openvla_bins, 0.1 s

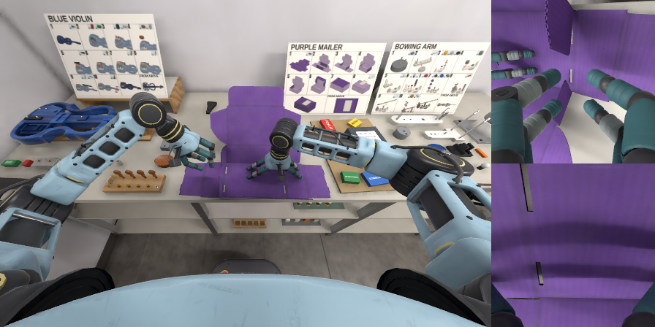R 109 44 634, 1 57 82, -100 1 1, 112, tips 18 -93 114, 19 96 111, -19 96 111, -19 -93 114. L -128 -7 535, 42 52 74, -91 24 35, 24, tips 19 21 131, 19 -20 131, -19 -20 131, -19 20 131. Base. Head 0 55. Camera 541, 0 -57 -82

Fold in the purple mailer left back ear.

129 132 125 128 128 126 255 128 127 127 128 128 128 128 128 128 128 127 127 139 134 123 128 110 139 94 128 131 128 128 127 128 128 127 128 128 130 128 128 128 128 128 128
